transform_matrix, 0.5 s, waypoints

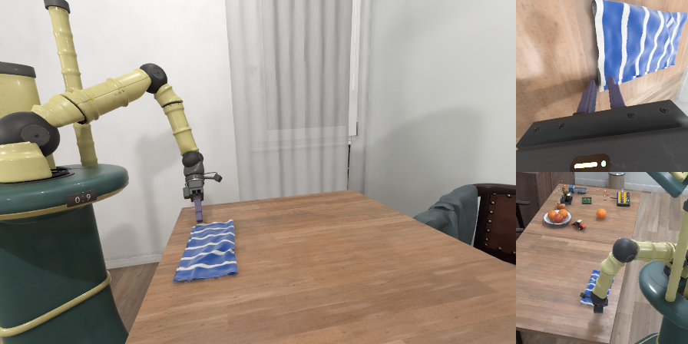R 233 346 28, 41 -33 -85, 67 -53 53, 21. Camera 847 -145 339, -57 80 -21, 82 57 -5
matrix: 0.620 0.668 0.413 0.233 0.785 -0.526 -0.328 0.346 -0.002 0.527 -0.850 0.028; gripper: 0.021

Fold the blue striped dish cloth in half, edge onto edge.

matrix: 0.640 0.654 0.404 0.238 0.768 -0.543 -0.339 0.339 -0.002 0.527 -0.850 0.023
